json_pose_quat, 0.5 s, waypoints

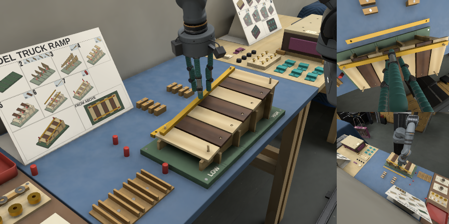R 494 47 115, -8 -18 -98, 18 -97 17, 35. Base. Camera 282 962 572, 28 -82 -50, -94 -33 0
{"arm": {"position": [0.494, 0.047, 0.115], "rotation": [0.088, 0.991, 0.085, -0.046], "gripper": 0.035}, "base": [0.000, 0.000, 0.000]}

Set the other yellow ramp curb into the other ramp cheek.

{"arm": {"position": [0.536, -0.013, 0.093], "rotation": [0.004, 0.996, 0.086, 0.003]}}
